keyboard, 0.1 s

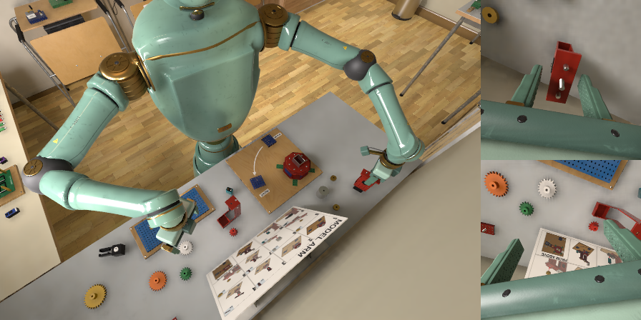R -169 682 152, 0 100 0, 36 0 93, 110. L 483 795 373, 0 100 0, 60 0 80, 50. Base. Camera 913, -1 87 49, 100 1 0

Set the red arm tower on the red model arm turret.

L> f3
